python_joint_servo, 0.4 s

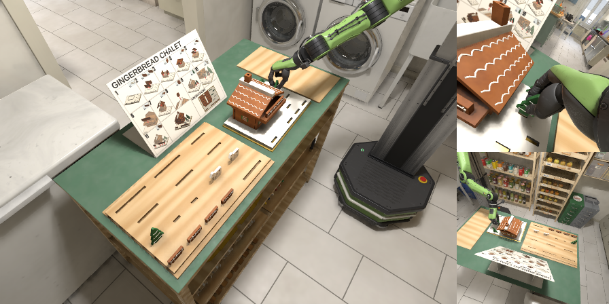R joints 15 37 68 -69 81, 494 -563 81, 15 -1 -99, 11 -99 3, 3, tips 15 38 125, 24 57 125, 6 55 126, -10 43 56. Torso joints 867. Base. Camera 1348 -130 836, -48 -39 -78, -62 78 -1
arm.servo_j([0.259, 0.654, 1.183, -1.198, 1.413])
arm.gripper.move(0.003)
arm.move_thumb(0.015, 0.038, 0.125)
arm.move_index(0.024, 0.057, 0.125)
arm.move_middle(0.006, 0.055, 0.126)
arm.move_ring(-0.010, 0.043, 0.056)
torso.move(0.867)
base.move(0.000, 0.000, 0.000)

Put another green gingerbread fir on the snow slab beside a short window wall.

arm.servo_j([0.257, 0.657, 1.192, -1.207, 1.414])
arm.gripper.move(0.000)
arm.move_thumb(0.016, 0.049, 0.121)
arm.move_index(0.023, 0.052, 0.123)
arm.move_middle(0.006, 0.049, 0.122)
torso.move(0.863)
base.move(0.000, 0.000, -0.001)
